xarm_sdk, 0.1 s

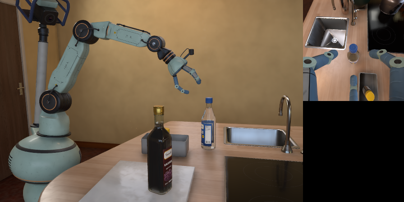R 504 -441 1208, 51 -45 -73, -85 -41 -34, 77, tips 0 -47 147, 40 23 146, -40 23 147. Camera -232 -1350 1320, 48 86 -16, 87 -49 -2
arm.set_servo_cartesian([503.7, -440.5, 1207.8, -155.2, -36.1, -79.3])
arm.set_gripper_position(460)
arm.move_thumb(0.0, -46.6, 146.6)
arm.move_index(40.4, 23.5, 146.2)
arm.move_middle(-39.8, 23.4, 146.5)

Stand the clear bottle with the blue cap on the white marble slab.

arm.set_servo_cartesian([513.6, -449.0, 1190.8, -155.8, -35.8, -78.9])
arm.set_gripper_position(405)
arm.move_thumb(0.0, -41.6, 146.6)
arm.move_index(36.4, 20.5, 146.2)
arm.move_middle(-35.8, 20.4, 146.5)
